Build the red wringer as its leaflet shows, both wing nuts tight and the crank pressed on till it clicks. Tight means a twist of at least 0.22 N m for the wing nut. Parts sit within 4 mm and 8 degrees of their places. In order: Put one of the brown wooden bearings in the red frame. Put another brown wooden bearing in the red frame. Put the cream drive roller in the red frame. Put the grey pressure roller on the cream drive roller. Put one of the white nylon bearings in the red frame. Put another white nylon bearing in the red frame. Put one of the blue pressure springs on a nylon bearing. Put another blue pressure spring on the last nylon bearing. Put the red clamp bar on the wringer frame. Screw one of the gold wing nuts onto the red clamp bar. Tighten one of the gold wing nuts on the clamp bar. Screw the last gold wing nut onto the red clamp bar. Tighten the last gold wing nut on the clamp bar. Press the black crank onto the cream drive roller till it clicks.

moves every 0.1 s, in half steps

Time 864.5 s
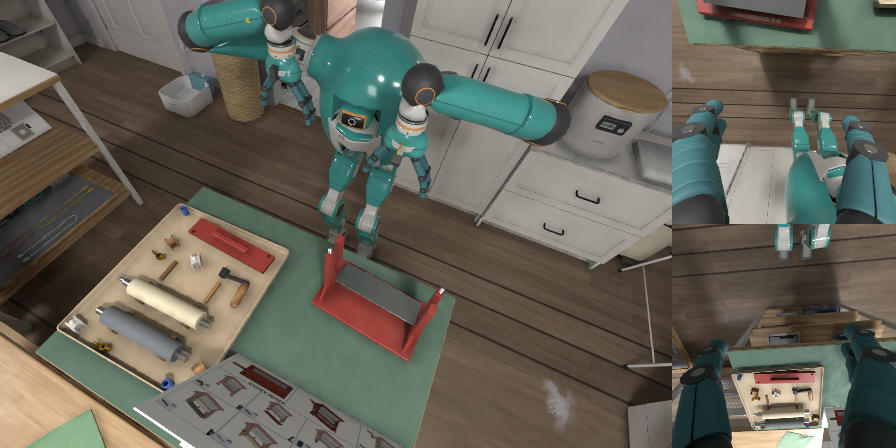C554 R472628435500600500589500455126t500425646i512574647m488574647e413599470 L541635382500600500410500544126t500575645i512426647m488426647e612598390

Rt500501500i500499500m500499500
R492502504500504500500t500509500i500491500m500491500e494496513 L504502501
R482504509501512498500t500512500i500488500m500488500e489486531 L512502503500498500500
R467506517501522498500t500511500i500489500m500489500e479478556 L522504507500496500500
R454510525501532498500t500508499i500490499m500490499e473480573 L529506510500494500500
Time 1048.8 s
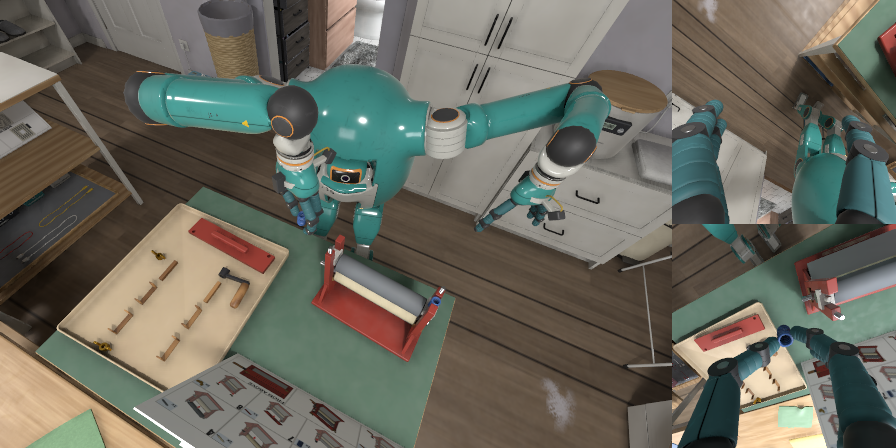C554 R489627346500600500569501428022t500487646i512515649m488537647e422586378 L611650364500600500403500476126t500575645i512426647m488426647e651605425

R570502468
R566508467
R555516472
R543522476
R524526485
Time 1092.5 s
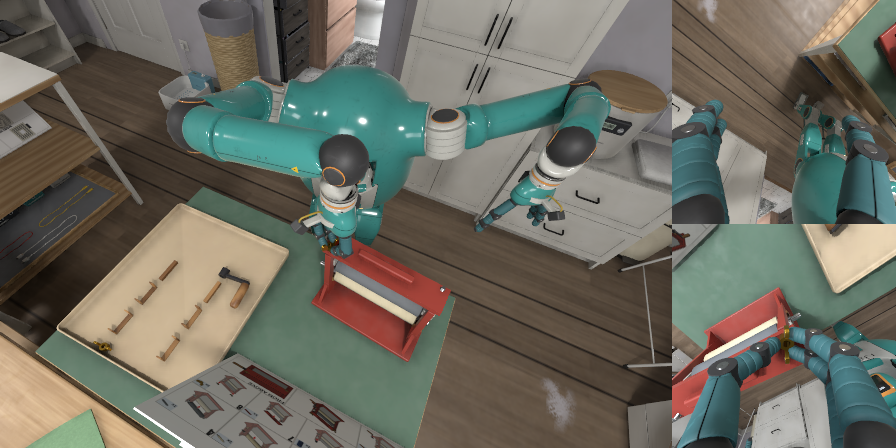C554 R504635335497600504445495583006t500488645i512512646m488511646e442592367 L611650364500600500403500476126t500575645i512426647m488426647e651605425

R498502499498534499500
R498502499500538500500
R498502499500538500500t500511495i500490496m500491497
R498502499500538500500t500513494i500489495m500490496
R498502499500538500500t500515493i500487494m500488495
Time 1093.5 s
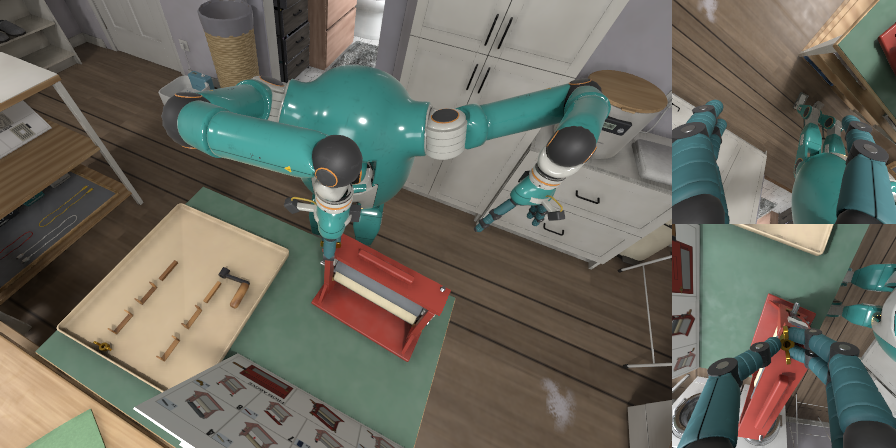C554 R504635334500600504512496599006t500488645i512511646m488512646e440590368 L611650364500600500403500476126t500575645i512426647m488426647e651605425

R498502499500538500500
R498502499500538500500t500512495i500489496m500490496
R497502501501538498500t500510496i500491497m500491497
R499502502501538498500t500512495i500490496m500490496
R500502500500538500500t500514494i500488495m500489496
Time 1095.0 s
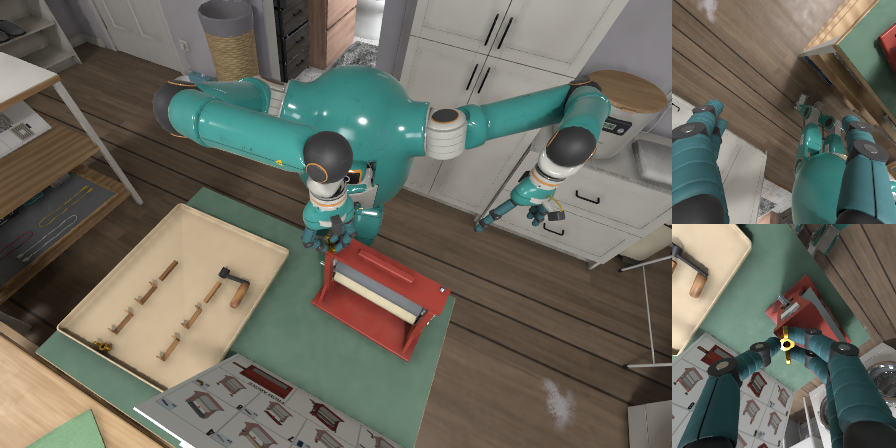C554 R503635335504600502594495535006t500488645i512511646m488512646e436586371 L611650364500600500403500476126t500575645i512426647m488426647e651605425

R499502502500538500500t500510496i500491497m500491497
R499502502500538500500t500512495i500490496m500490496
R499502502500536500500t500514493i500489495m500489495
R499502502500536500500t500515493i500488495m500488495
R499502502500538500500
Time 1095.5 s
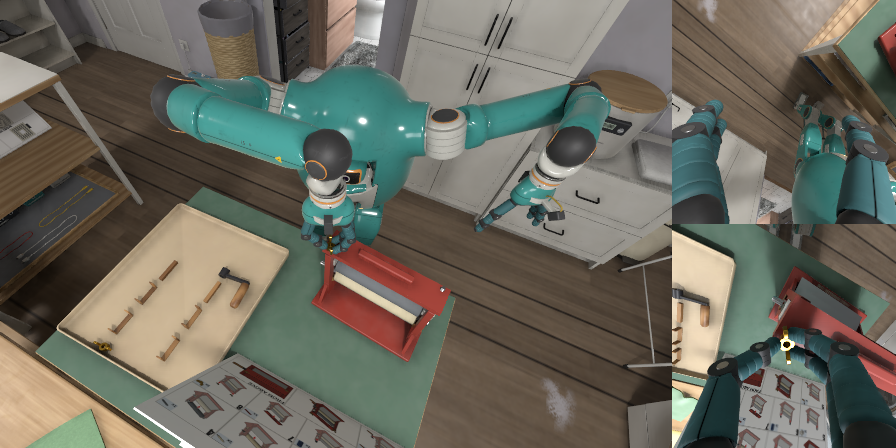C554 R503635335505600500600495500006t500488645i512511646m488512646e436585372 L611650364500600500403500476126t500575645i512426647m488426647e651605425

R499502502500538500500
R499502502500538500500
R500502500500538500500
R500500500500538500500
R499500502500530500500
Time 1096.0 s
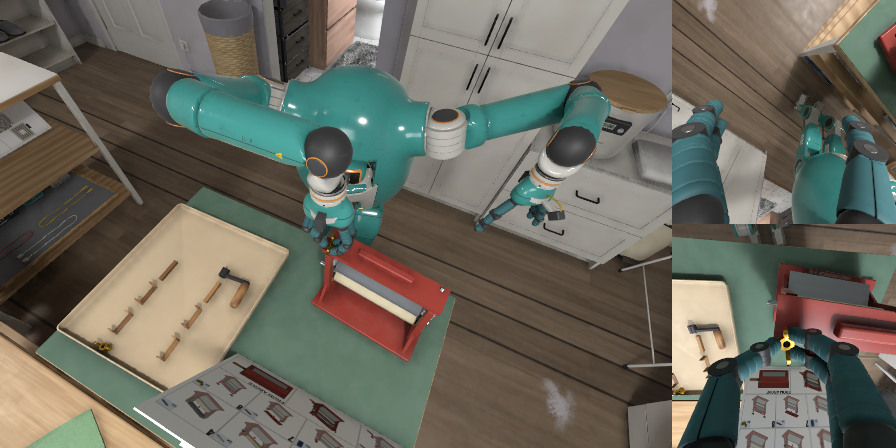C554 R503635335504600498593495464006t500488645i512511646m488512646e436583373 L611650364500600500403500476126t500575645i512426647m488426647e651605425

R500502500501516498500
hold
R500500500500500500500
hold
R500502500500506500500t500512495i500489496m500489496
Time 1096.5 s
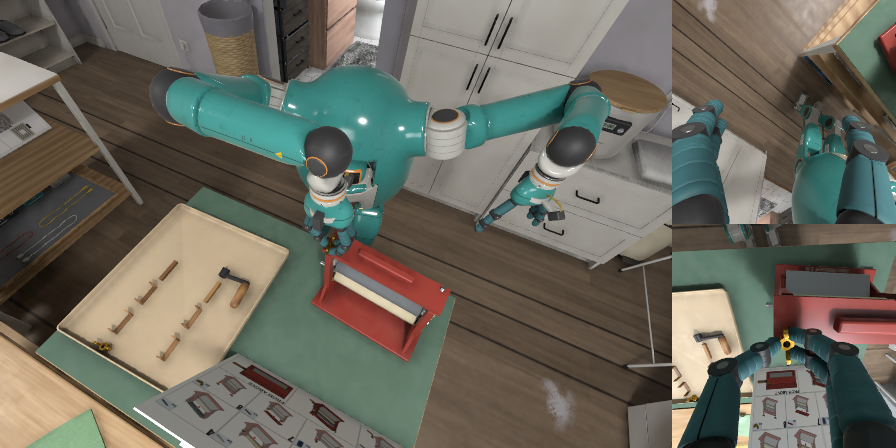C554 R503635335505600498590495457006t500488645i512511646m488512646e436583374 L611650364500600500403500476126t500575645i512426647m488426647e651605425

R500502500500522500500t500509496i500492497m500492497
R499502502500532500500t500510496i500491497m500491497
R500502500500536500500t500512495i500490496m500490496
R500502500500538500500t500513494i500488495m500488495
R500502500500538500500t500514494
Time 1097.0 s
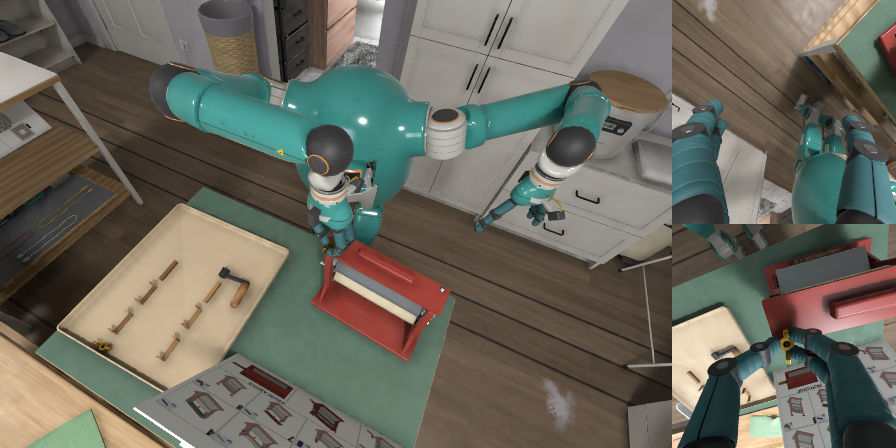C554 R503635335504600497573495431006t500488645i512511646m488512646e436581375 L611650364500600500403500476126t500575645i512426647m488426647e651605425

R500502500500536500500
R500502500500536500500m500488495
R500502500500536500500
R500502500500536500500
R500502500500536500500
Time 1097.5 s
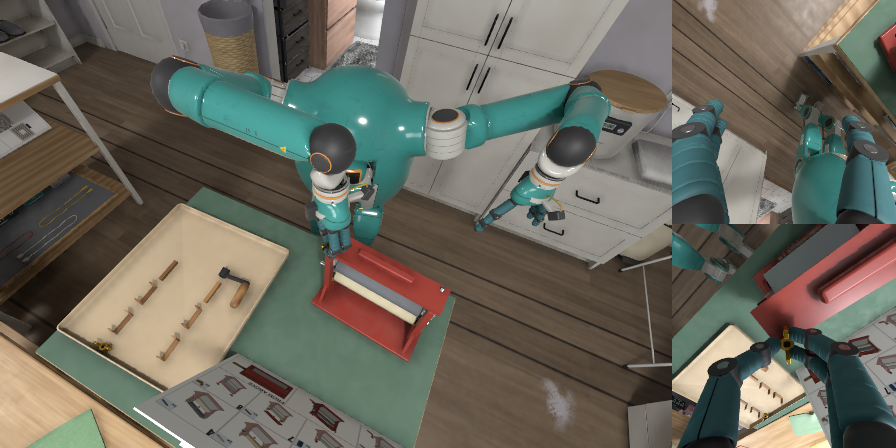C554 R503635335503600496548495413006t500488645i512511646m488512646e437579376 L611650364500600500403500476126t500575645i512426647m488426647e651605425

R500502500500536500500
R500502500500538500500
R500502500500538500500
R500502500500536500500
R500502500500536500500
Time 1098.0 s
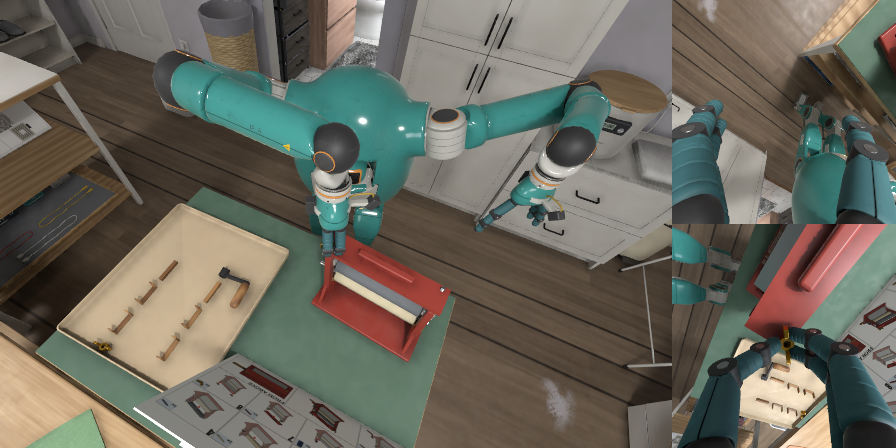C554 R503635335501600495512495401006t500488645i512511646m488512646e438577377 L611650364500600500403500476126t500575645i512426647m488426647e651605425

R500502500500536500500
R500502500500536500500
R500500500500536500500
R500502500500538500500
R500502500500538500500
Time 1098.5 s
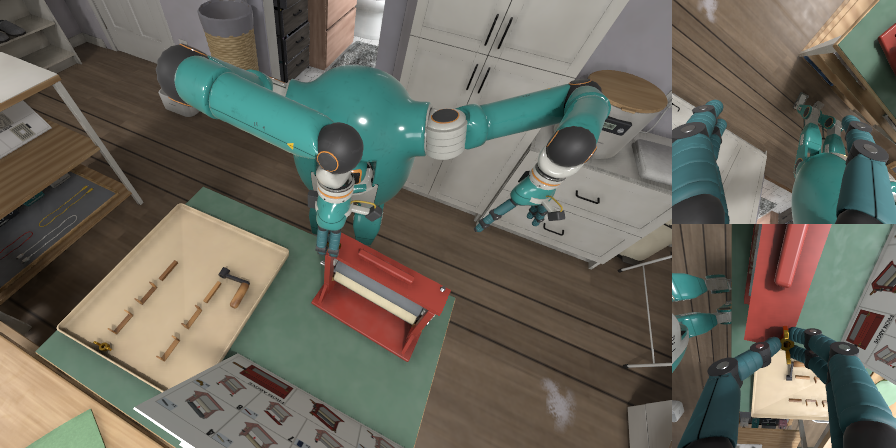C554 R504635335499600495477495403006t500488645i512511646m488512646e440575377 L611650364500600500403500476126t500575645i512426647m488426647e651605425

R500502500500536500500
R500502500500536500500
R500500500500536500500
R500502500500536500500
R500502500500536500500
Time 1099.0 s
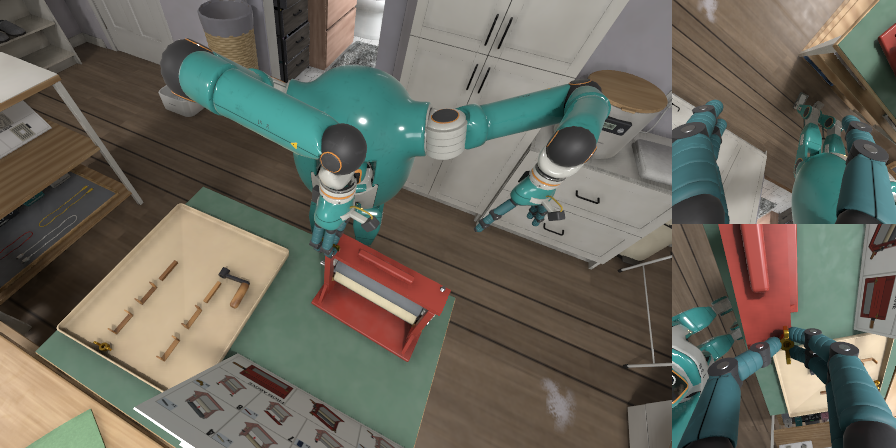C554 R504635335497600495445495416006t500488645i512511646m488512646e442573378 L611650364500600500403500476126t500575645i512426647m488426647e651605425

R500502500500536500500
R498502499500536500500
R498502499500536500500
R500502500500536500500
R500502500500538500500
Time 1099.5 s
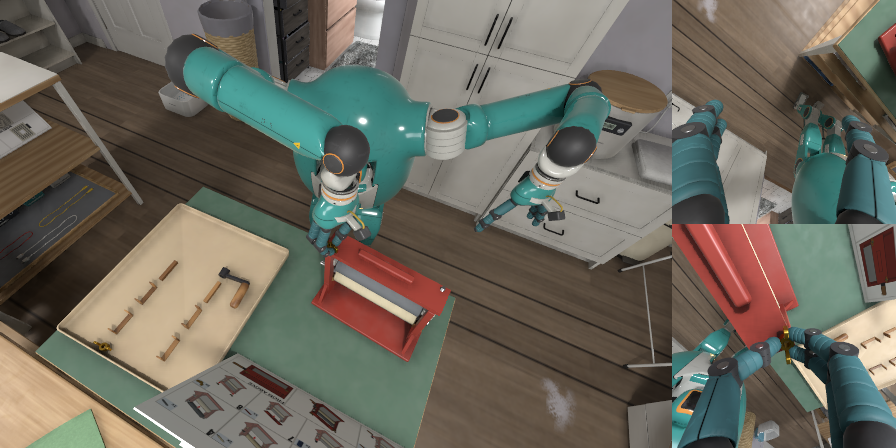C554 R504635335496600496420495440006t500488645i512511646m488511646e444572379 L611650364500600500403500476126t500575645i512426647m488426647e651605425

R500502500500538500500
R500500500500536500500
R498502499500536500500
R498502499500536500500
R500502500500536500500
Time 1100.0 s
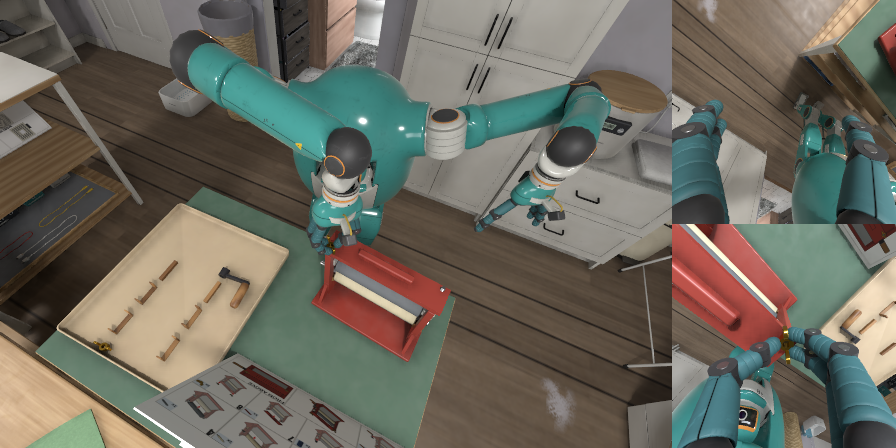C554 R504635335495600498404495471006t500488645i512511646m488511646e447570380 L611650364500600500403500476126t500575645i512426647m488426647e651605425

R500502500500536500500
R498502499500536500500
R498502499500536500500
R500500500500536500500
R500500500500530500500
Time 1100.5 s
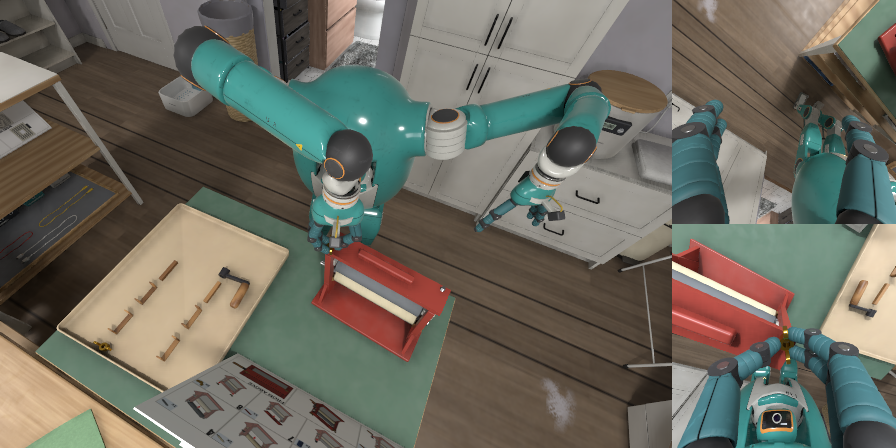C554 R504635335495600500400495505006t500488645i512511646m488511646e449569381 L611650364500600500403500476126t500575645i512426647m488426647e651605425

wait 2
R499502502t500512495i500491496m500491496
Rt500505498i500496499m500496499
Rt500499500i500501500m500501500
Rt500498500i500502500m500502500
Rt500497500i500503500m500503500
Rt500496500i500504500m500504500
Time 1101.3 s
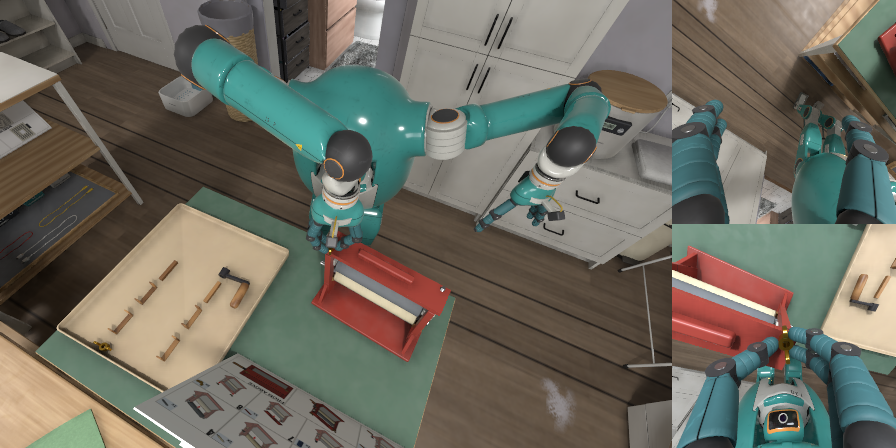C554 R504636335495600500400495508011t500485645i512513646m488513646e449569381 L611650364500600500403500476126t500575645i512426647m488426647e651605425

R500500500t500488500i500513500m500512501
Rt500481500i500520500m500520501
Rt500483500i500518500
hold
hold
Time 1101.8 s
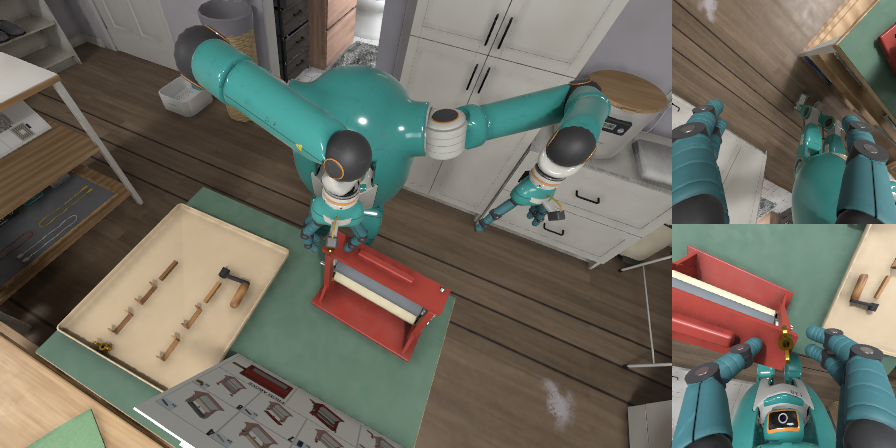C554 R504636335495600500400495508050t500465645i512533646m488533647e449569381 L611650364500600500403500476126t500575645i512426647m488426647e651605425

Rm500502500
hold
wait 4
R500500500501504496500
R500500500501506491500
R500500500500504493500
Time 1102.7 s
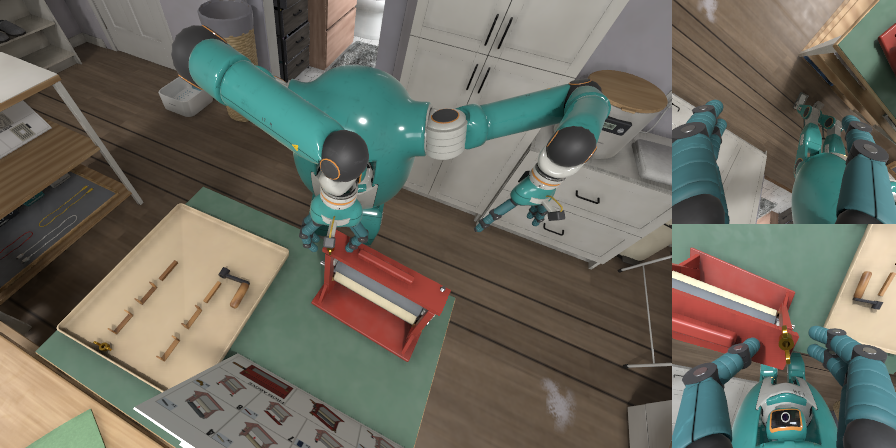C554 R504635335498600500401498511053t500464645i512535646m488534647e447569381 L611650364500600500403500476126t500575645i512426647m488426647e651605425

hold
hold
R500500500500456500500
R499502502501412498500e485518487
R498502503501396498500
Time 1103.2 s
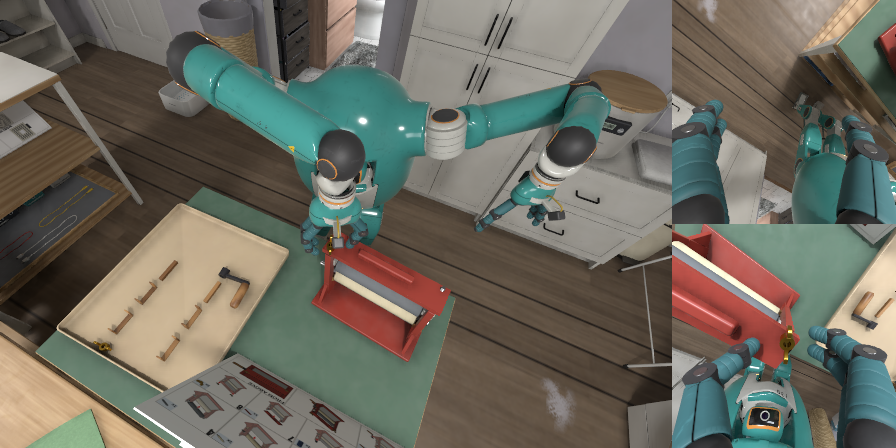C554 R504636335500600500402500479053t500464645i512535646m488534647e445571379 L611650364500600500403500476126t500575645i512426647m488426647e651605425

R499500502500396500500
R499500502500396500500e487524484
R499500502500394500500
R497500501500394500500
R496500499500396500500e489522488
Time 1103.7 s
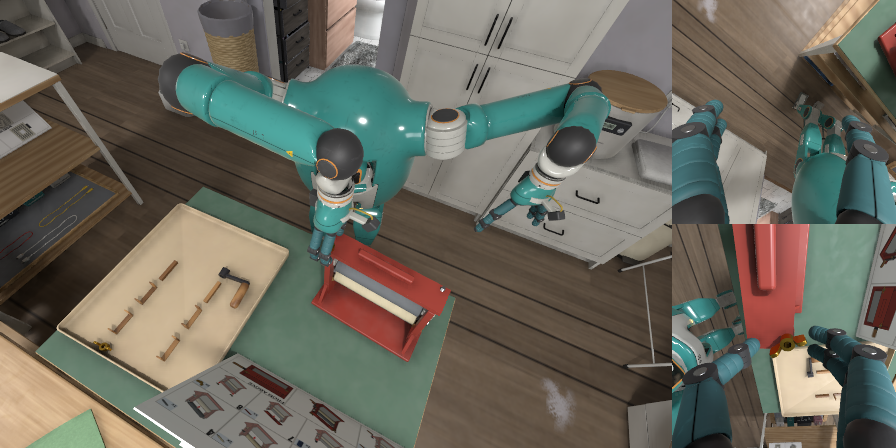C554 R504636335500600500465500406053t500464645i512535646m488534647e440578375 L611650364500600500403500476126t500575645i512426647m488426647e651605425

R497500501500396500500
R499500502500396500500
R498500499502394501500e493522488
R497500498502396501500
R498500499500394500500
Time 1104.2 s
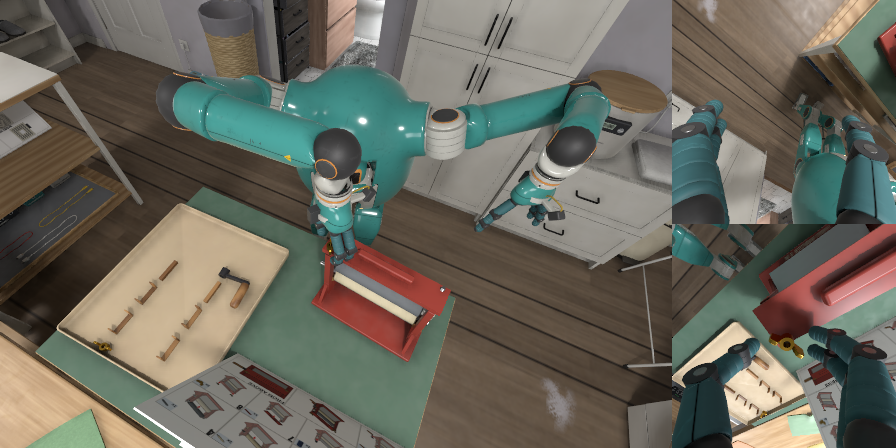C554 R503635335500600500560500420053t500464645i512535646m488534647e438584372 L611650364500600500403500476126t500575645i512426647m488426647e651605425

R497502498500396500500e495522489
R499502497500394500500
R499500497500402500500
R501500498500440500500
R500500500500480500500
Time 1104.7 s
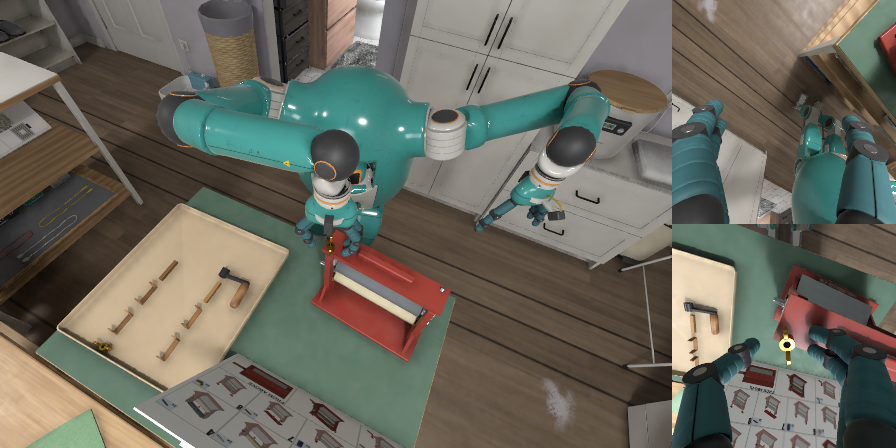C554 R503636335500600500600500492053t500464645i512535646m488534647e438590369 L611650364500600500403500476126t500575645i512426647m488426647e651606425

hold
hold
Rt500504500i500496500m500496500
Rt500505500i500495500m500495500
Rt500505500m500495500
Rt500505500i500495500m500495500
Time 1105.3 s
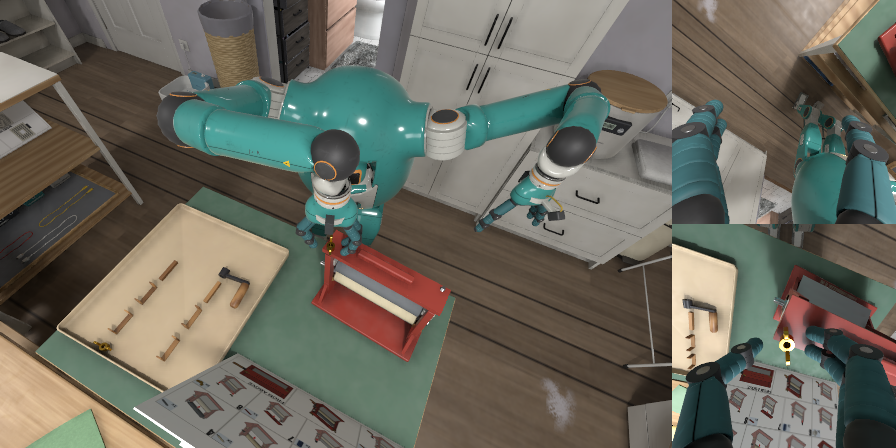C554 R503636335500600500600500494045t500468645i512531646m488531647e437590369 L611650364500600500403500476126t500575645i512426647m488426647e651606425

Rt500505500i500495500m500495500
Rt500505500i500495500m500494500
Rt500505500i500495500m500494500
Rt500505500i500495500m500494500
Rt500505500i500495500m500494500
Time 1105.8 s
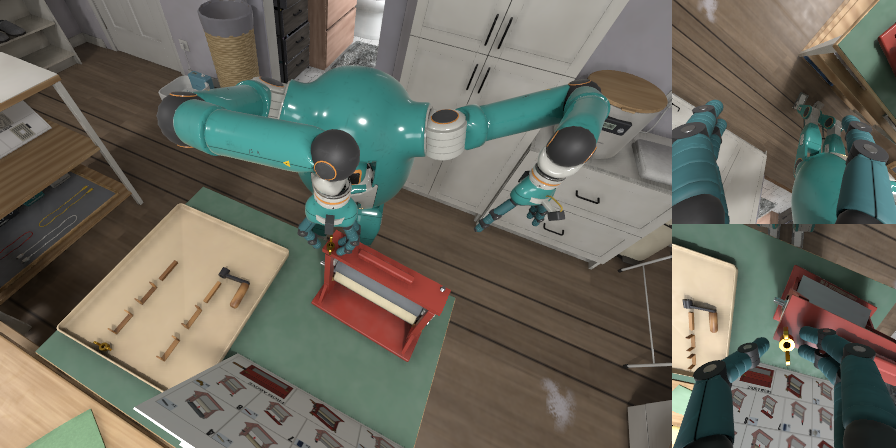C554 R503636335500600500600500493031t500476645i512524646m488523647e437590369 L611650364500600500403500476126t500575645i512426647m488426647e651606425

Rt500505500i500495500m500494500
Rt500505500i500495500m500494500
Rt500505500i500495500m500494500
Rt500505500i500495500m500494500
Rt500505500i500495500m500494500
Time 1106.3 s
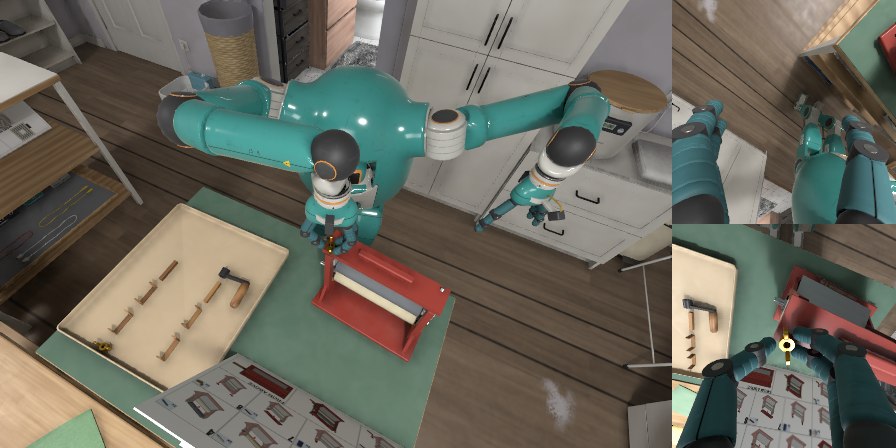C554 R503636335500600500600500493015t500483645i512517646m488514647e437590369 L611650364500600500403500476126t500575645i512426647m488426647e651606425

Rt500505500i500495500m500499499
Rt500505500i500495500m500500499
Rt500500499i500495500
Rt500501499i500499499m500498499
Rt500509496i500494497m500491497
Rt500517493i500489495m500486495
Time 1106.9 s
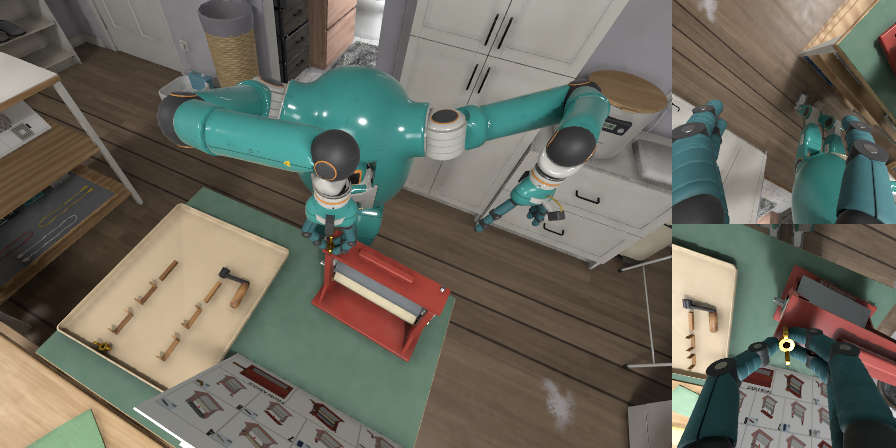C554 R503636335500600500600500493009t500487645i512512646m488513646e437590369 L611650364500600500403500476126t500575645i512426647m488426647e651606425

Rt500521490i500485493m500483493
Ri500485493
Rt500514494i500489496m500488496
Rt500513494i500490496m500489496
hold
R500500500500506500500
R502500501500542500500e503484507
R502500501500580500500
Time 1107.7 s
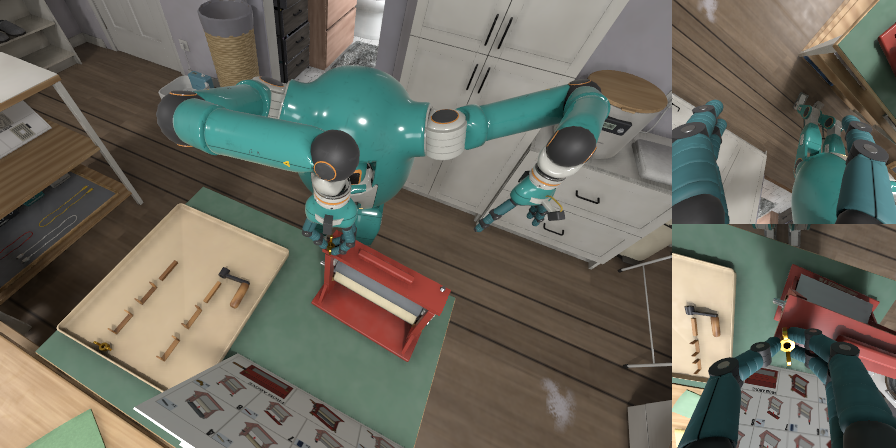C554 R503636335500600500598500480006t500489645i512511646m488513647e438589369 L611650364500600500403500476126t500575645i512426647m488426647e651605425

R502500501500598500500
R502500501500602500500e506480509
R502500501500602500500
R502500501500602500500e504474515
R500500500500602500500i500492497m500487495
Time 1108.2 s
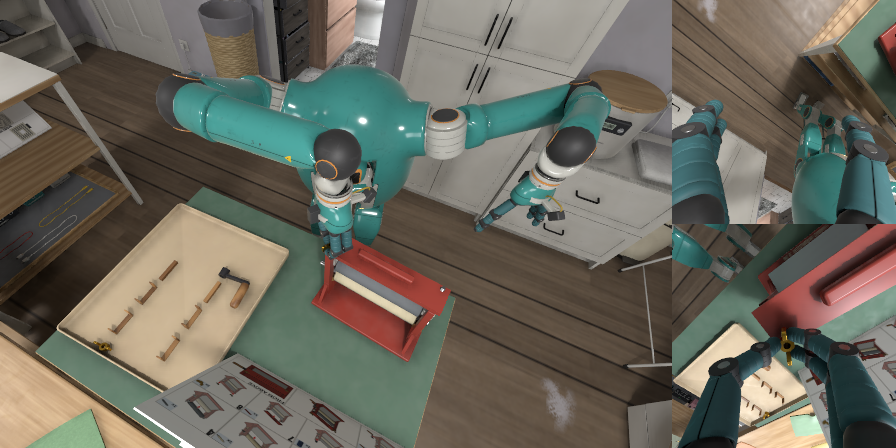C554 R504636335500600500541500409006t500489645i512510646m488513647e439583372 L611650364500600500403500476126t500575645i512426647m488426647e651605425

R500500500500602500500
R500498500500602500500t500514493i500491496m500486494e511476512
R500500500500602500500t500516492i500489495m500485493
R500500500500602500500t500518491i500488495m500483493e512474515
R500498500500596500500t500519490i500487494m500483492
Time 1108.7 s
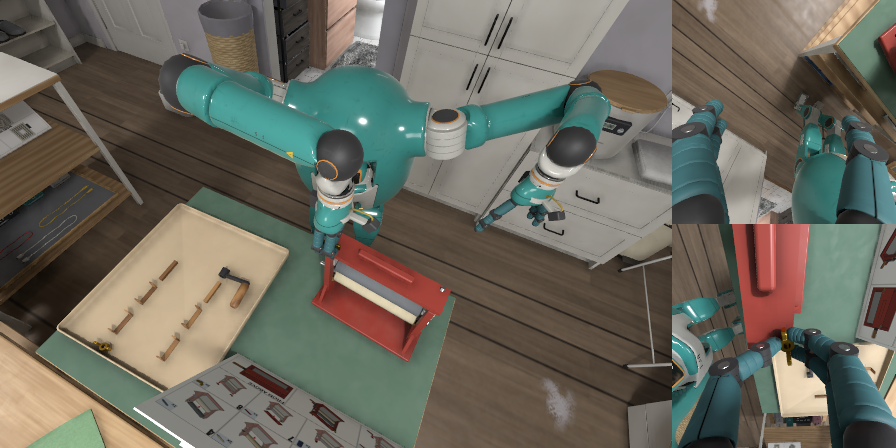C554 R504636335500600500448500415005t500489645i512510646m488513646e441577376 L611650364500600500403500476126t500575645i512426647m488426647e651605425

R500498500500560500500
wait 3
Rt500510496i500494498m500491497
Rt500499500i500499500m500499500
Rt500498500i500501500m500501500
Rt500498500i500503500m500503500
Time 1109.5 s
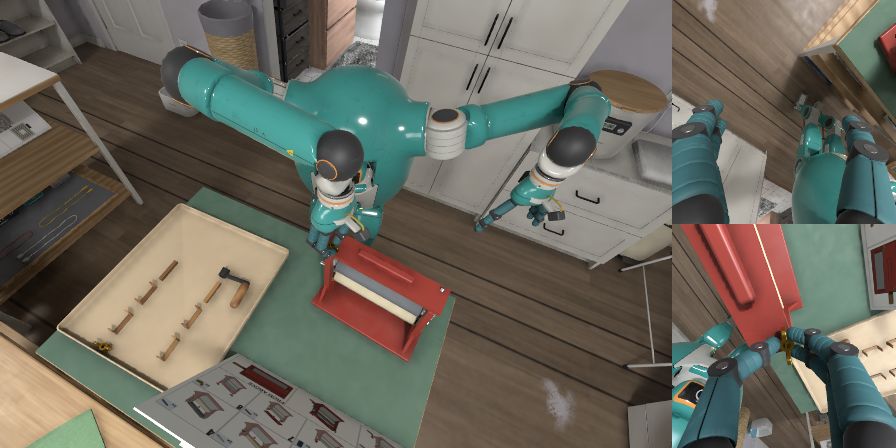C554 R504636335500600500427500431009t500487645i512511646m488514647e442575377 L611650364500600500403500476126t500575645i512426647m488426647e651605425

Rt500497499i500504499m500504499
R499500502t500492500i500509500m500508500
Rt500484500i500519500m500515500
Rt500482500i500521500m500516500
Ri500514500m500512500
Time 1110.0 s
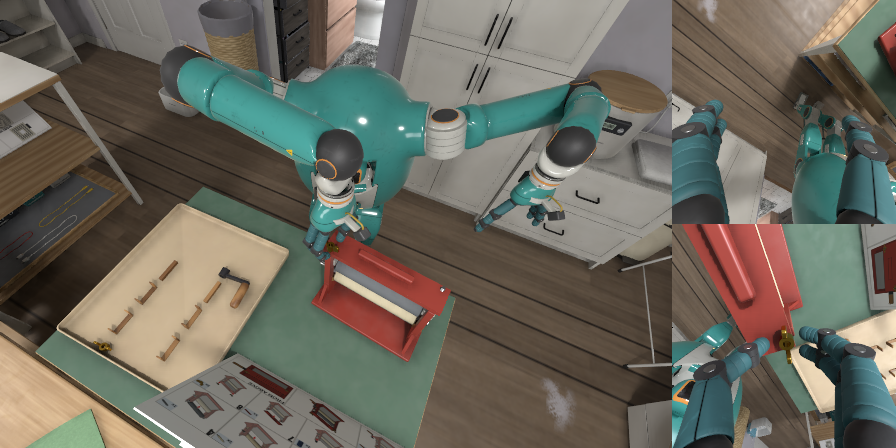C554 R504636335500600500428500431039t500472645i512528646m488527647e442575377 L611650364500600500403500476126t500575645i512426647m488426647e651605425

Rt500493500
hold
Ri500500501
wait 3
R500502500
hold
